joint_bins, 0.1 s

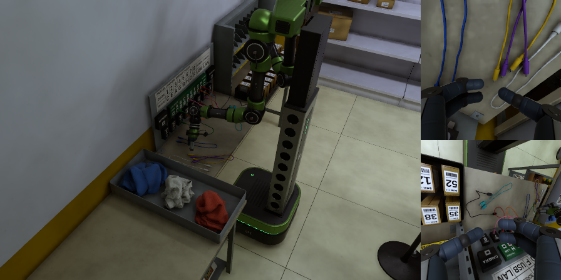R joints 39 -17 142 -1 -108 -137, 300 -322 314, 10 46 -88, -24 87 43, 22, tips 0 -20 129, 12 19 131, -12 19 131. L joints 8 -8 90 -38 -91 -61, 397 339 59, 16 6 -98, -51 86 -3, 22, tips 0 20 129, 12 -19 131, -12 -19 131. Torso joints 760. Base. Camera -432 1627 1490, 35 -66 -67, -88 -48 1

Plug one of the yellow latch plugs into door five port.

128 128 128 128 128 128 46 128 128 128 128 128 128 128 128 128 128 128 127 128 129 128 44 128 128 128 128 128 128 128 128 128 128 128 128 128
